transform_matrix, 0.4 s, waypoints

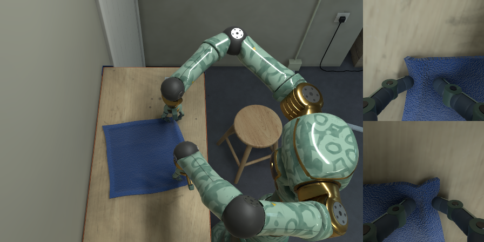R 399 -187 12, 0 0 -100, -98 -19 0, 12, tips 0 -11 96, 0 11 97. L 361 12 11, 0 -1 -100, 98 19 0, 14, tips 0 13 96, 0 -13 96. Camera 381 429 1088, -1 -49 -87, -100 0 1
right matrix: 0.191 -0.982 0.003 0.399 -0.982 -0.191 0.002 -0.187 -0.001 -0.003 -1.000 0.012; gripper: 0.012; thumb: 0.000 -0.011 0.096; index: 0.000 0.011 0.097
left matrix: -0.187 0.982 0.002 0.361 0.982 0.187 -0.006 0.012 -0.006 0.001 -1.000 0.011; gripper: 0.014; thumb: 0.000 0.013 0.096; index: 0.000 -0.013 0.096

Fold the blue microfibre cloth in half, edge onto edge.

right matrix: 0.191 -0.982 -0.002 0.398 -0.982 -0.191 0.001 -0.187 -0.001 0.002 -1.000 0.009; gripper: 0.000; thumb: 0.000 -0.005 0.096; index: 0.000 0.004 0.097
left matrix: -0.187 0.982 -0.003 0.360 0.982 0.187 -0.005 0.012 -0.004 -0.004 -1.000 0.008; gripper: 0.001; thumb: 0.000 0.007 0.096; index: 0.000 -0.007 0.097
